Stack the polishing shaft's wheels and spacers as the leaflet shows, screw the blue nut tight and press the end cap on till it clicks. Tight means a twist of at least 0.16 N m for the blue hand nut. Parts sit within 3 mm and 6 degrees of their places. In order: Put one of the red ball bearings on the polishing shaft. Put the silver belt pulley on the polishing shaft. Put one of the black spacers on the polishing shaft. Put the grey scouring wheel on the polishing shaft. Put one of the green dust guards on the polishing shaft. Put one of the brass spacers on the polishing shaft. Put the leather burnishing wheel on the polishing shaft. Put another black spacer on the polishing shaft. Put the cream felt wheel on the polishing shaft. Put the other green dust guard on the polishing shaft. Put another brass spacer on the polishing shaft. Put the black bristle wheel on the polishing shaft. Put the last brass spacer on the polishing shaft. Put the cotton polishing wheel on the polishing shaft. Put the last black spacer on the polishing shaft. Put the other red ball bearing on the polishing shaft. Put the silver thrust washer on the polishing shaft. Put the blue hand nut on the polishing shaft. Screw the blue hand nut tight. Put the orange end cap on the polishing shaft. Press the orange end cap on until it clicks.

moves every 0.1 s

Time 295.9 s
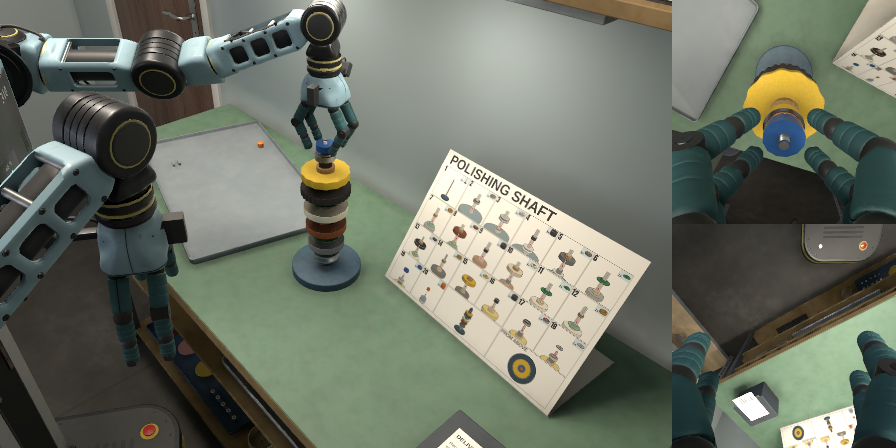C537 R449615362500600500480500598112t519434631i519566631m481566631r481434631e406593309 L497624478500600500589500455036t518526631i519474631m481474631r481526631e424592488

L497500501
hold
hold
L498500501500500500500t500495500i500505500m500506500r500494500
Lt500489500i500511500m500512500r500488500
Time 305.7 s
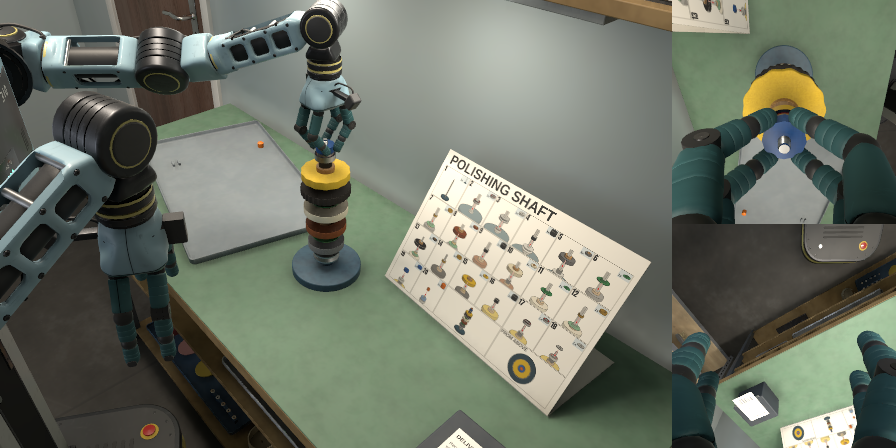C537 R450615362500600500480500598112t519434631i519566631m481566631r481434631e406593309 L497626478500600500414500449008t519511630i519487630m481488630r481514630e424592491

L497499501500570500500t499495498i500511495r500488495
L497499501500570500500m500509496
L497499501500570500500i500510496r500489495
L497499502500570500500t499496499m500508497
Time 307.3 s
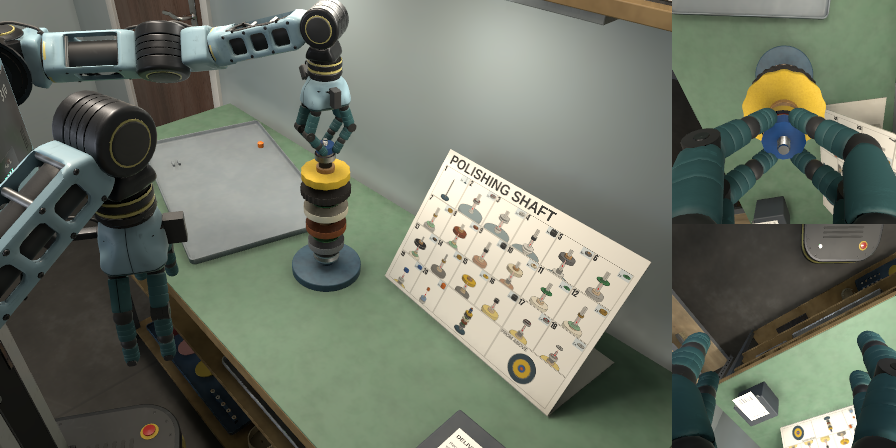C537 R449615362500600500480500598112t519434631i519566631m481566631r481434631e406593309 L497626478500600500593500536008t519511630i519487630m481488630r481513630e424588493

L497499501500548500500
hold
hold
hold
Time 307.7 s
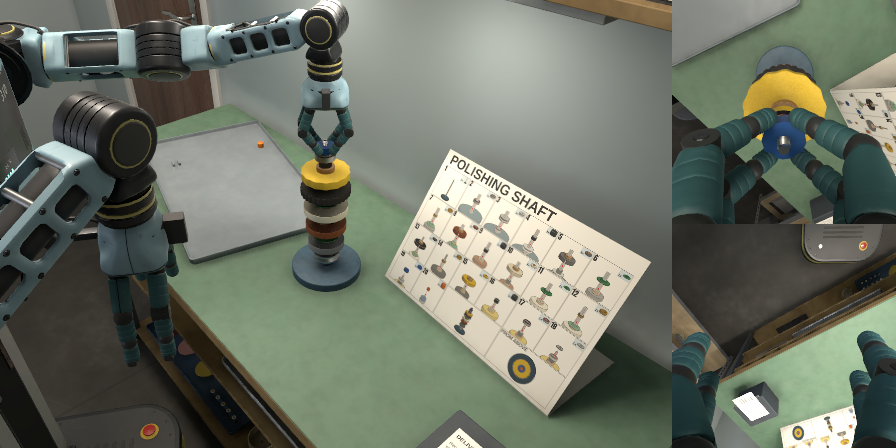C537 R450615362500600500480500598112t519434631i519566631m481566631r481434631e406593309 L497626478500600501600500505008t519511630i519487630m481487630r481513630e424588494

hold
hold
Lt499494498i501514494m501512495r501486494
hold
L497498502
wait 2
Lt500497499i500507498m500506498r500493498
L497497502500497500500t501500500i500501500m500501500r500500499
L497497502500479500500t500502500i500498500m500498500r500502500
L497498502500457500500t500504500i500496500m500496500r500504500
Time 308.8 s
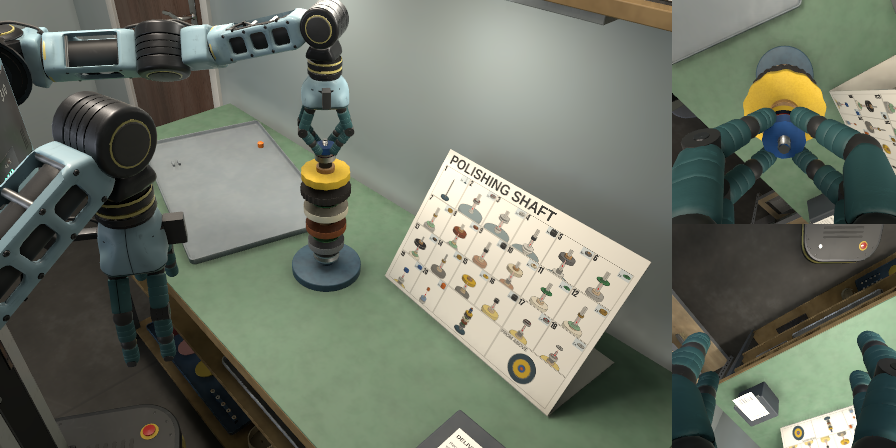C537 R450615362500600500480500598112t519434631i519566631m481566631r481434631e406593309 L497625478499600501599501511011t520513630i519486631m481486631r481515630e424588494

L497498501500440499500t499512500i500489500m500489500r500510500
L497500501500434500500t499514500i500489500m500488500r500513500
L497500501500433500500t499510500m500490500r500512500
L498500501500432500500t500503500i500496500m500496500r500504500
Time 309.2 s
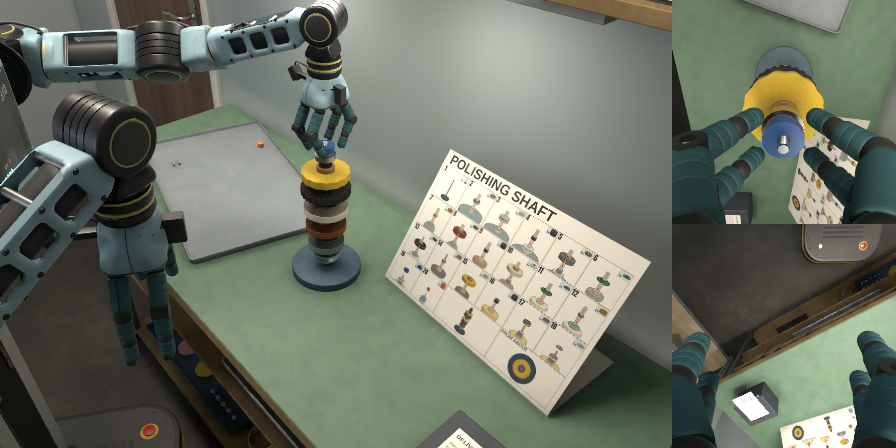C537 R449615362500600500480500598112t519434631i519566631m481566631r481434631e406593309 L497625478500600500567500574034t519526631i519476631m481474631r481527631e424589493

L498499501500432500500
L498499500500432500500m500501500r500498500
L497499501500433500500
L497500501500433500500
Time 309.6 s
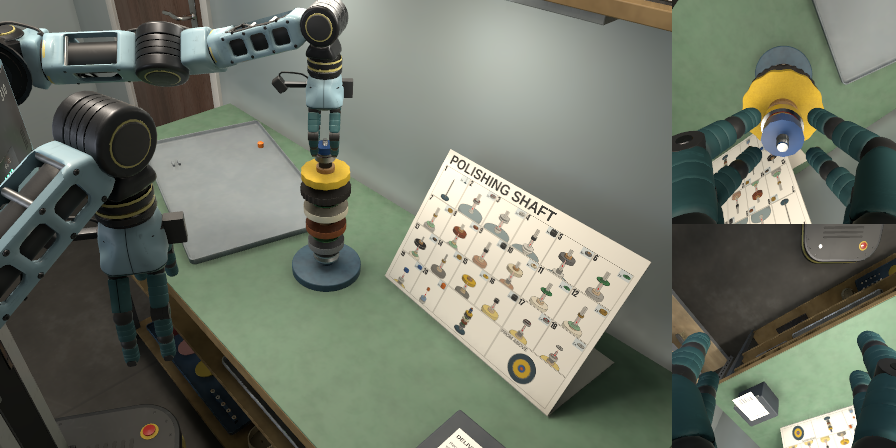C537 R449615362500600500480500598112t519434631i519566631m481566631r481434631e406593309 L497625478500600500493500600035t519526631i519474631m481473631r481527631e424589492

L497500501500433500500e500500501
L497500501500432500500
L498499501500432500500
L498499501500432500500
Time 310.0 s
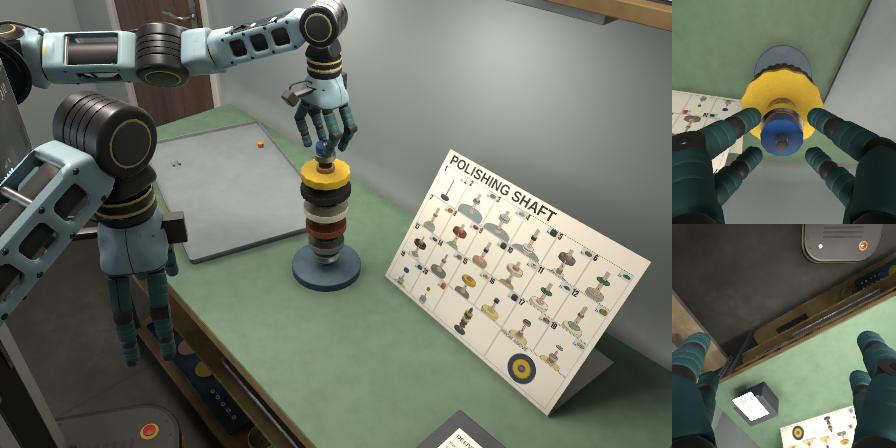C537 R450615362500600500480500598112t519434631i519566631m481566631r481434631e405592309 L497625478500600500424500565035t519526631i519474631m481474631r481527631e424589493

L498499501500433500500
L497500501500433499500
L497500501500433499500
L498500501500432499500
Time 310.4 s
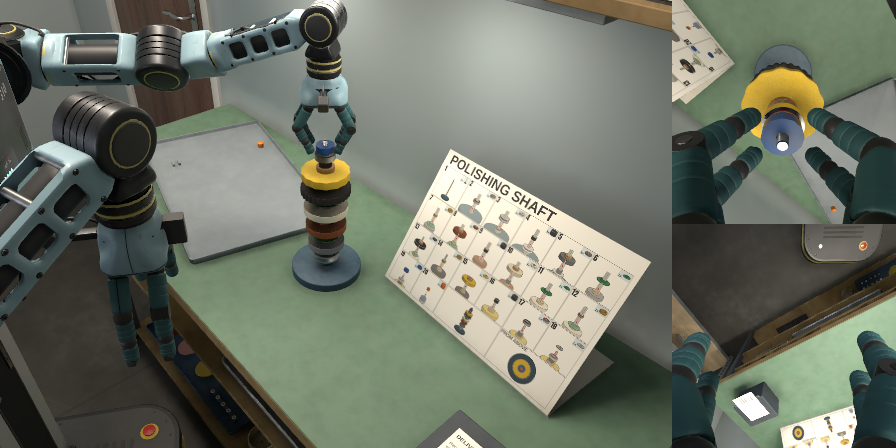C537 R450615362500600500480500598112t519434631i519566631m481566631r481434631e405592309 L497625478500600500400500491035t519526631i519474631m481474631r481527631e424591492

L498499501500432500500
L498499501500432500500
L497499500500433500500
L497500501500433500500
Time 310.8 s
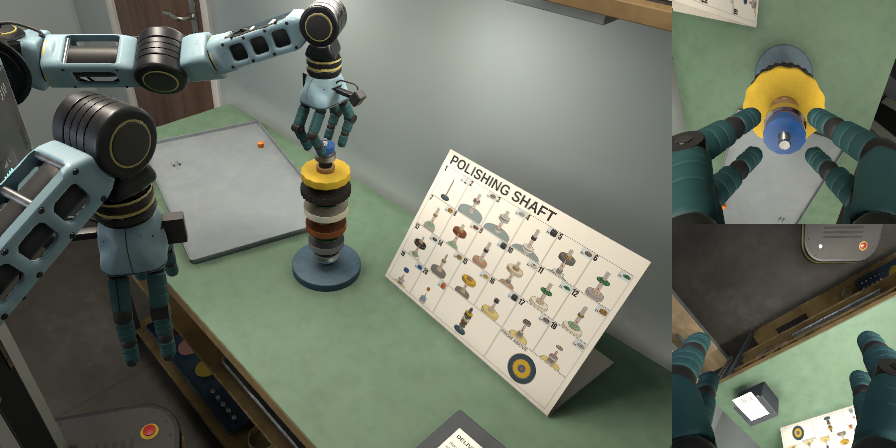C537 R449615362500600500480500598112t519434631i519566631m481566631r481434631e405592309 L497625478500600500437500422035t519526631i519474631m481474631r481527631e424591491

L498500501500433500500
L498499501500432500500e500497499
L498499501500432500500
L498499501501432499500
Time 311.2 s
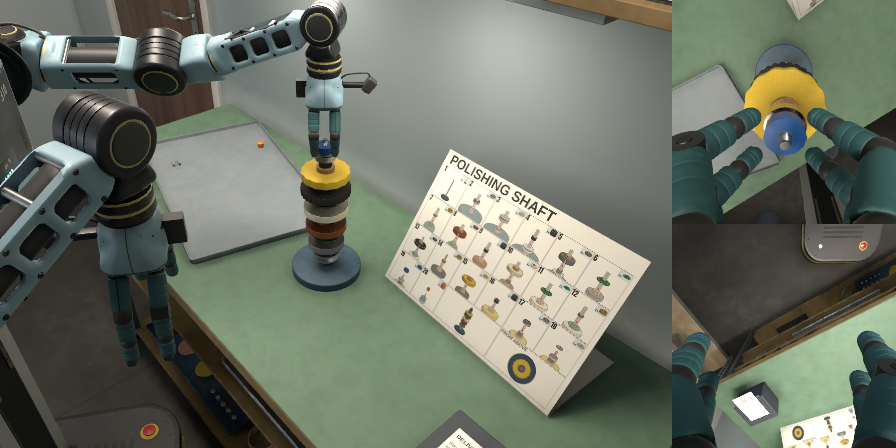C537 R449615362500600500480500598112t519434631i519566631m481566631r481434631e406593309 L497625478500600500511500401035t519526631i519474631m481474631r481527631e424592490

L498499501500432500500
L497500500500436500500
L497500500500455500500
hold
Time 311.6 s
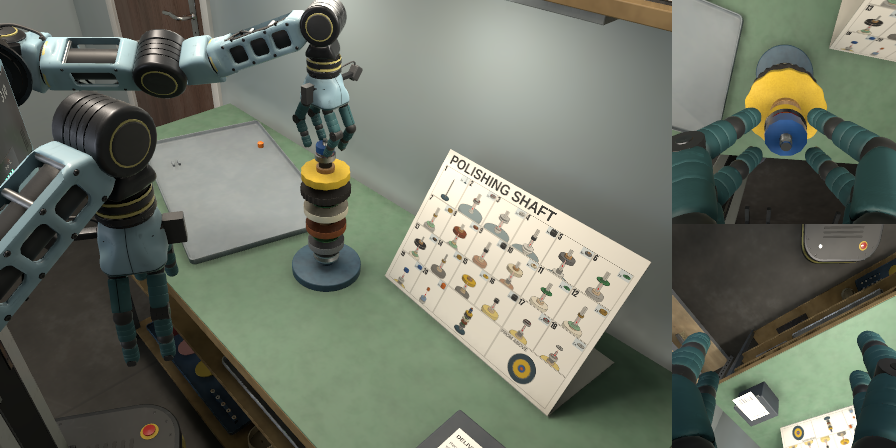C537 R449615362500600500480500598112t519434631i519566631m481566631r481434631e406593309 L497625478500600500575500434035t519526631i519474631m481474631r481527631e424592489

L498499501500492500500
hold
L498499502500500500500
hold
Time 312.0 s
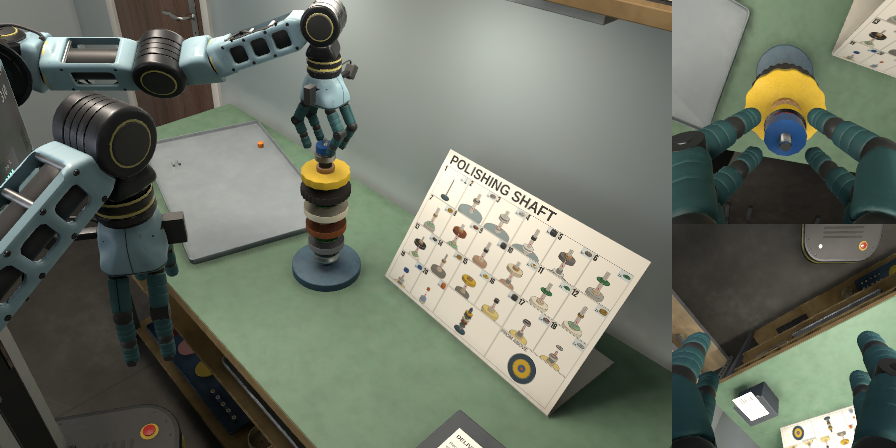C537 R449615362500600500480500598112t519434631i519566631m481566631r481434631e406593309 L497625478500600500580500439035t519526631i519474631m481474631r481527631e424592489

hold
L498500501t500495500i500505500m500505500r500495500
L498501500t500489500i500511500m500511500r500489500
L498502500t500489500i500511500m500511500r500489500
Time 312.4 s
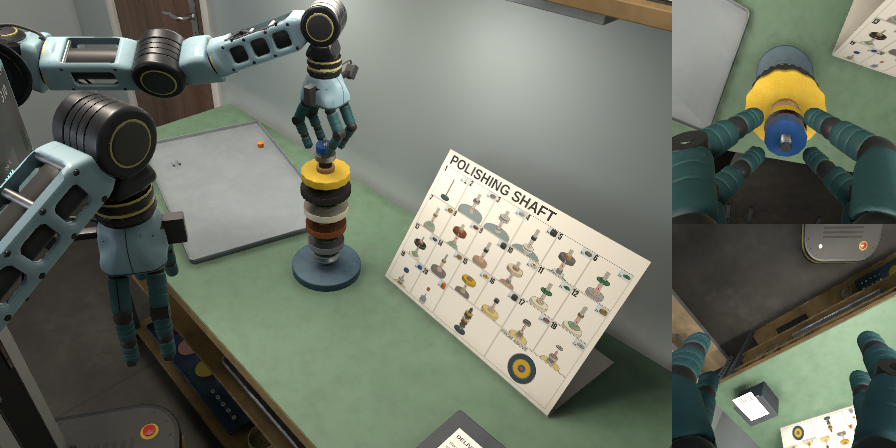C537 R449615362500600500480500598112t519434631i519566631m481566631r481434631e406593309 L497625478500600500579500439027t519521631i519478631m481478631r481522631e424592489

L497503500t500498500i500504499m500505499r500496499
Lt500488495i500519492m500519492r500481492
L498500501500503500500t500497500i500505499m500505499r500495499
L498499501500522500500t500487495i500519492m500518492r500481492
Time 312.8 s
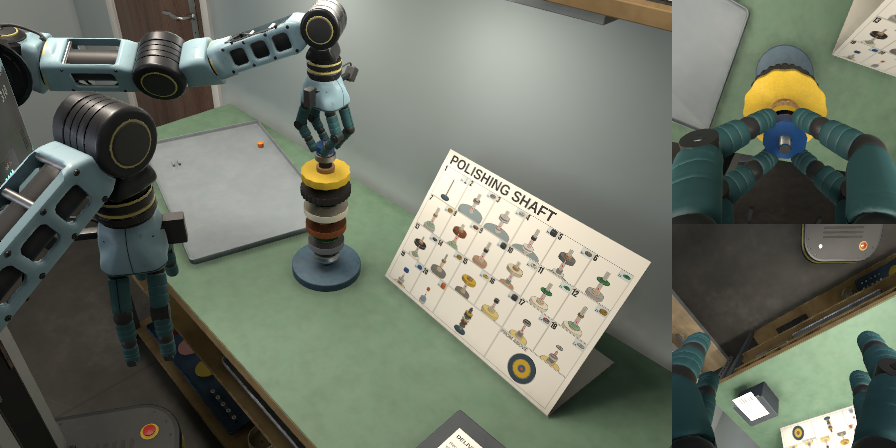C537 R450615362500600500480500598112t519434631i519566631m481566631r481434631e406593309 L497626478500600500579500438011t519514630i519487629m481488629r481514629e424593489

L498499501500543499500t499480490i500530483m500529484r500469483
L498499501500559499500t499477487i500535477m500533479r500466478
L498499501500566500500m500532479r500466478
L498499501500567500500t499480490i500532480m500530481r500469480
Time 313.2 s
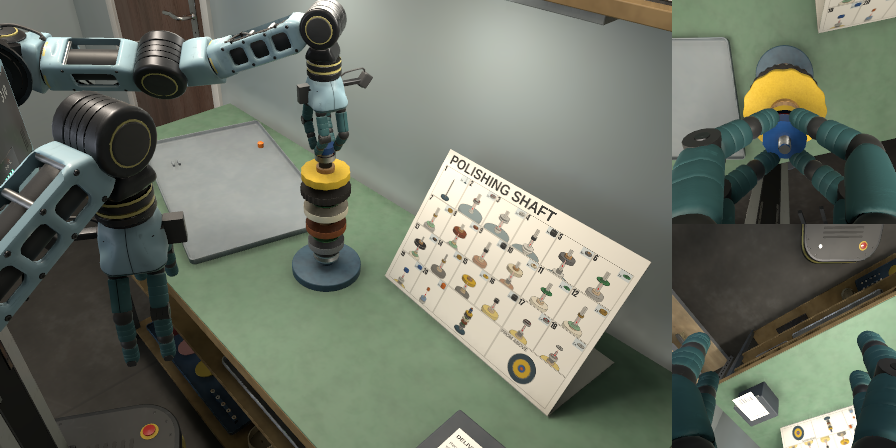C537 R449615362500600500480500598112t519434631i519566631m481566631r481434631e406593309 L497626478500600501532501405007t519512629i519489629m481490629r481512629e424593490

L497499501499567500500t499482491i500530482m500528483r500470482
L497499501499567500500t499483491i500528483m500526484r500472483
L497499501499568500500t499484492i500527484m500525485r500473484
L497499501500568500500m500524486r500474485
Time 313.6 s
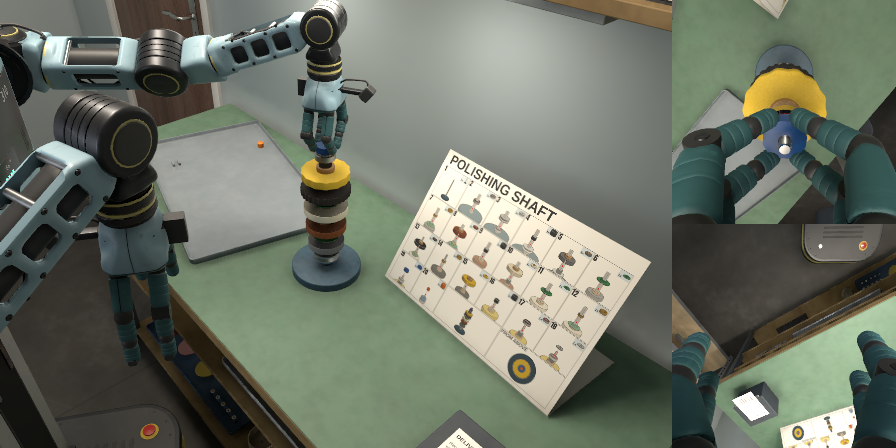C537 R450615362500600500480500598112t519434631i519566631m481566631r481434631e406593309 L497626478500600500455500411007t519512629i519488629m481489629r481512629e424592491

L497499501500567500500i500526485
L497499501500567500500
L497499501499567500500t499485493
L497499501499567500500
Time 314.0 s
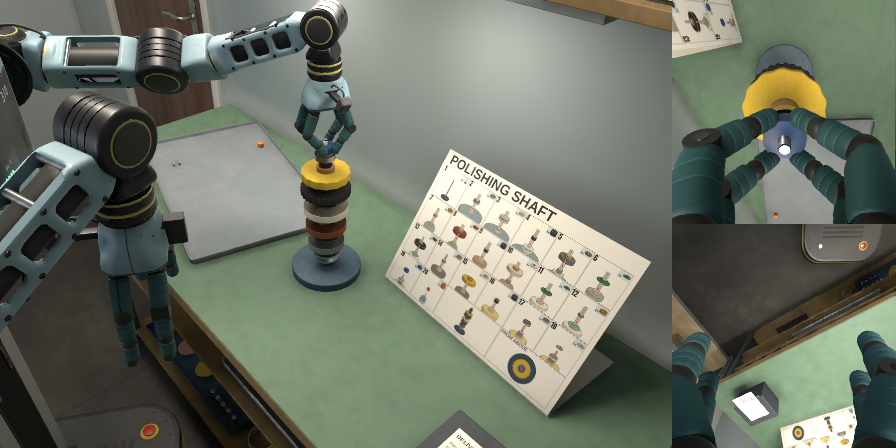C537 R450615362500600500480500598112t519434631i519566631m481566631r481434631e406593309 L497626478500600500405500469007t519512629i519488629m481489629r481512629e424592491

L497499501499567500500
L497499501500567500500m500523487r500475486
L497499501500568500500
L497499501500568500500
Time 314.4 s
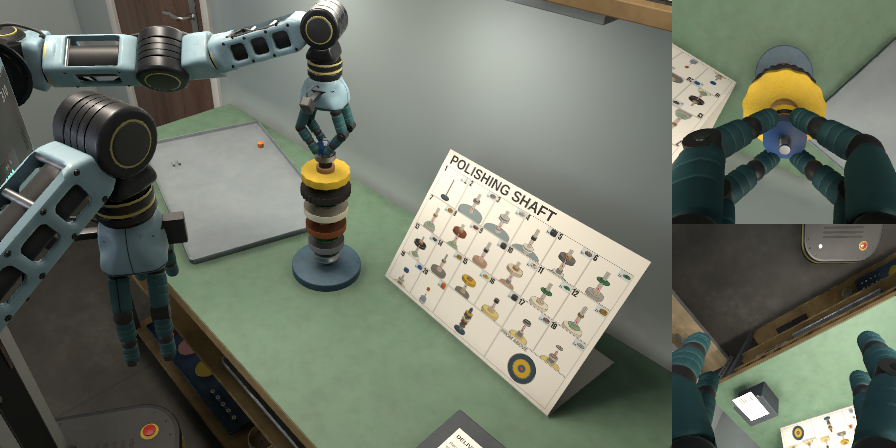C537 R450615362500600500480500598112t519434631i519566631m481566631r481434631e406593309 L497626478500600500411500546007t519512629i519488629m481489629r481512629e424591492

L497499501500568500500i500525486
L497499501500567500500
L497499502500567500500
L497499502500567500500
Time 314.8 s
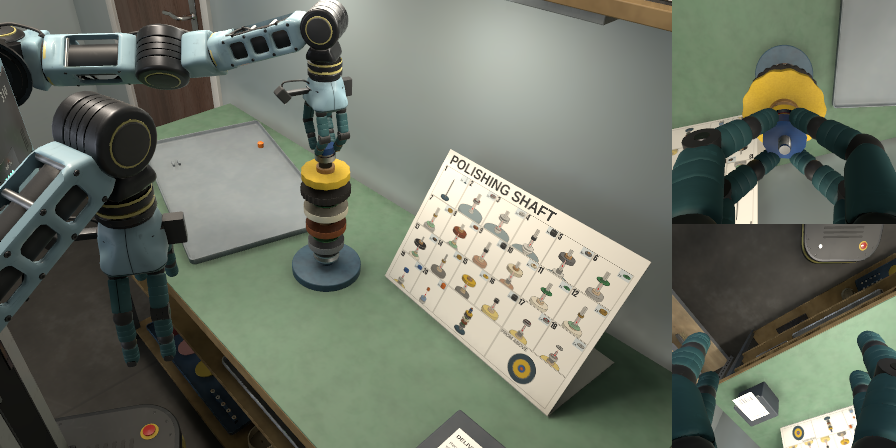C537 R450615362500600500480500598112t519434631i519566631m481566631r481434631e406593309 L497626478500600500470500596007t519511629i519488630m481489629r481513629e424590492

L497499502500564500500
L497499501500546500500t499487494m500522488
Lt498489495i500526486m500519490r500477488
Li500523488m500514491r500482490
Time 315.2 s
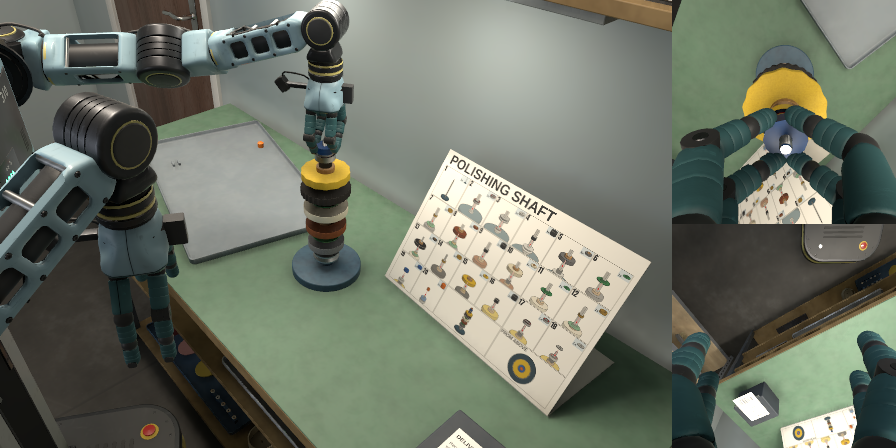C537 R450615362500600500480500598112t519434631i519566631m481566631r481434631e406593309 L497626478499600500528500596005t522508628i519487630m481495627r481509628e424590492

L496498503500502500500t497491496i500522490m500513493r500483492
Lt497494497i500519492m500510495r500486494
Lt497495499i500517494m500508497r500489496
L496498502500503500500t497498500i500513496m500504499r500492498
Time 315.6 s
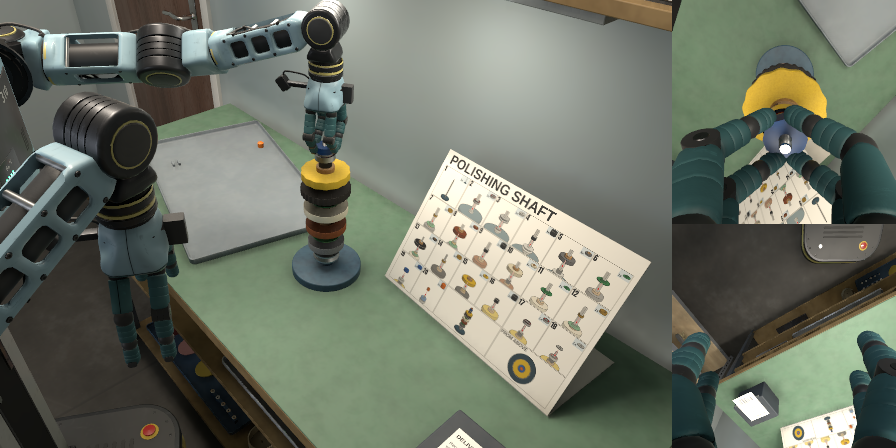C537 R450615362500600500480500598112t519434631i519566631m481566631r481434631e406593309 L497626478499600500529500596005t522507629i519486631m481494628r481510629e424590492

L496498502500515500500t497499500i500511496m500502499r500494498
Re501501500 L496499502500526500500t497501500i500509497m500501500r500496499e500496502
L496499502500525499500t497502501i500507498m500498501r500497500
L496499503r500498499
